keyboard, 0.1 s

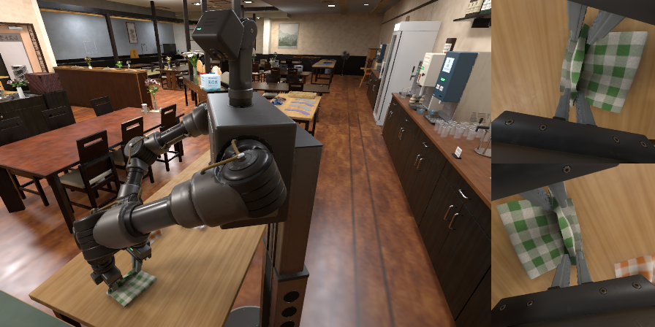R -430 811 685, -19 98 -8, -80 -11 58, 13. L -484 811 600, -6 99 11, 80 11 -59, 13. Base. Camera 841, 0 45 89, 100 0 0

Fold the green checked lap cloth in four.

R> a1 i1 j1 z6 L> a1 i1 j1 z7
